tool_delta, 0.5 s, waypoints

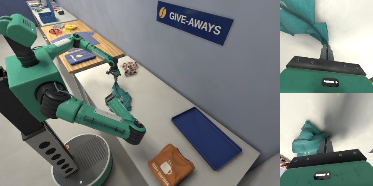R -171 928 766, 18 94 29, -50 34 -80, 4. L -240 872 1111, 0 100 1, -75 -1 66, 2. Base. Camera 950, 0 69 73, 100 0 0

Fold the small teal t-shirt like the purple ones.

R524470447492505477501 L498496463500500502498 B500500500
